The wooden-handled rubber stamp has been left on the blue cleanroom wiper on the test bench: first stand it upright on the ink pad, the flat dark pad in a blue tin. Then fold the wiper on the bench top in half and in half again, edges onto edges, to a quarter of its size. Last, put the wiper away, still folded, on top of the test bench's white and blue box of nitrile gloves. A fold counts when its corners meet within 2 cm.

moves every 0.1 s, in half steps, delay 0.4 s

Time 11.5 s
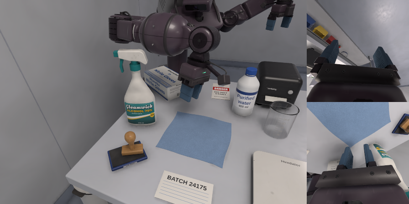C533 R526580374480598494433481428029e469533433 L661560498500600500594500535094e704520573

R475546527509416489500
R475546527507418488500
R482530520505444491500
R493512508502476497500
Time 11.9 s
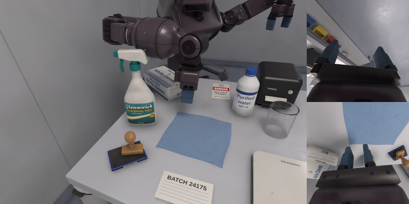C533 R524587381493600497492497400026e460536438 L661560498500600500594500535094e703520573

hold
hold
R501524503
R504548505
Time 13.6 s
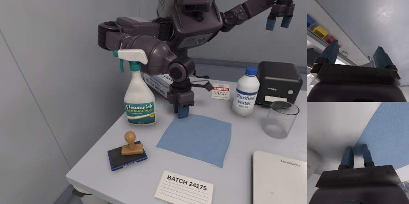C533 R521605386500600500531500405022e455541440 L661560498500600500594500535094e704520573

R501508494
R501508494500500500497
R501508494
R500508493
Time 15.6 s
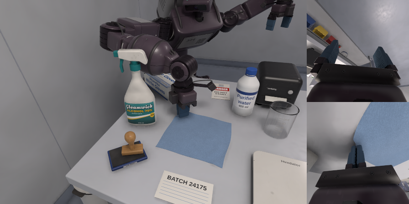C533 R523601382500600500531500405002e458540438 L661560498500600500594500535094e703520573

R509498480497496510500
R516496461494494519500
R522494450494490522500
R519494451496486519500
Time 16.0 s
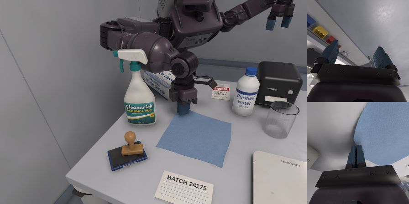C533 R522600381500600500531500405002e458540438 L661560498500600500594500535094e703520573

R522496453497480512500
R526498455499476509500e555500476
R528498459503470506500e553498480
R532494465505462503500
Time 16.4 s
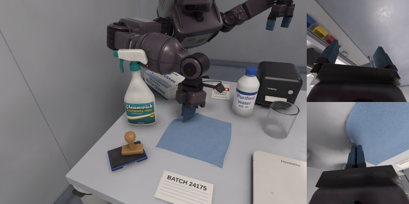C533 R526598372487599496538501407002e468541432 L661560498500600500594500535094e704520573

R530496476506458501500
R531496483508456498500
R528496491509454496500
R528496495507454495500
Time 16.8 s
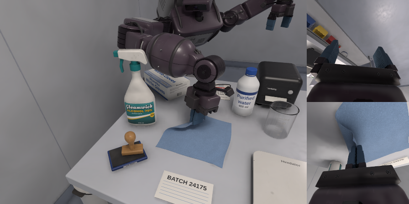C533 R531598364484598495554504416002e477541429 L661560498500600500594500535094e703520573

R526494499506456494500
R526494503507456492500
R525494505507456492500
R524494507507456492500
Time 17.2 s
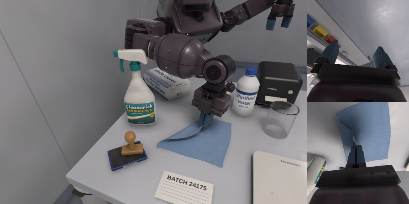C533 R538597361487599496578508438002e484542426 L661560498500600500594500535094e703520573

R523494508505456491500
R522494510505456491500
R521494512505456491500
R523494513504456493500e502496501
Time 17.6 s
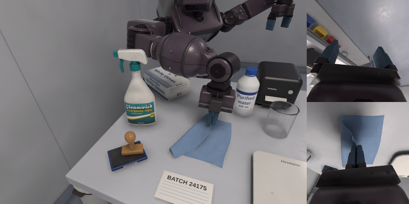C533 R544595362494600498595505470002e486543426 L661560498500600500594500535094e704520573

R522494515501456494500e500494500
R522494517501454494500
R519496520501454494500
R518496517501458494500
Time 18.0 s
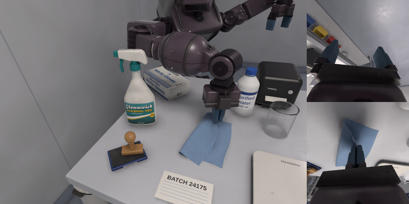C533 R548594364500600500600500502002e486543425 L661560498500600500594500535094e704520573

R512496511499474497500
R504500505500490500500
hold
hold
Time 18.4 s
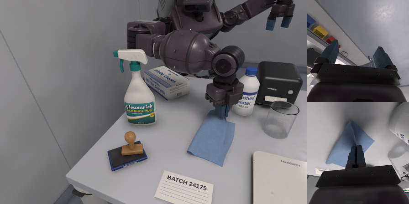C533 R552593368505600502594495535002e486543426 L661560498500600500594500535094e703520573

hold
R508510498501508498500
R518520497504514498500
R521526496505516496500
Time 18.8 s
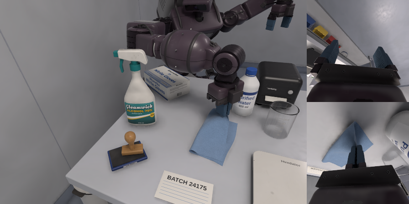C533 R553593369504600502592495539002e486544426 L661560498500600500594500535094e703520573

R521524496504514498500
R516526496503512499500
R516528496
R512530495501502498500
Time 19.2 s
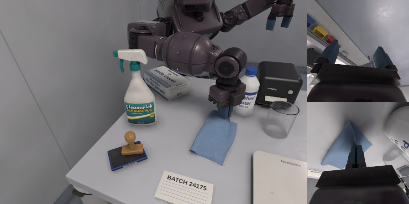C533 R556596368506600504595493531002e488546425 L661560498500600500594500535094e703520573

R508528493
R506516497
hold
R500500500
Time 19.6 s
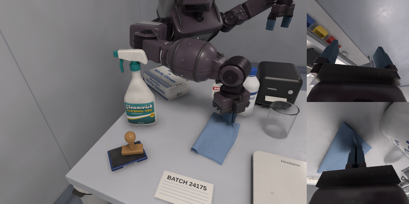C533 R559602367507600505596492526002e492549424 L661560498500600500594500535094e703520573

hold
hold
R500502500500502500519
hold
hold
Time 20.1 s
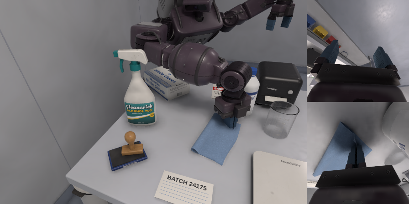C533 R560604367508600505596491526002e493550424 L661560498500600500594500535094e703520573

hold
hold
hold
R503494499501498498500
R509482501503498495500
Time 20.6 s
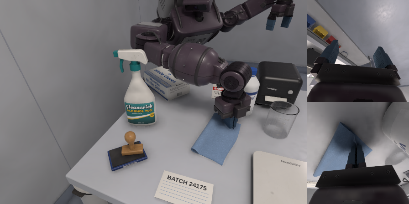C533 R560604367508600505596491525015e493550424 L661560498500600500594500535094e703520573

R517476503507496492500
R525484505508494491500
R528498504506492490500
R526510503504494489500
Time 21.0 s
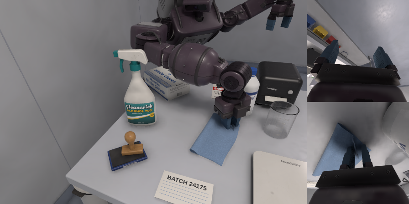C533 R560603367509599505596490526021e493550424 L661560498500600500594500535094e703520573

R521514503504494489500
R512518503
R506516501502498497500
hold
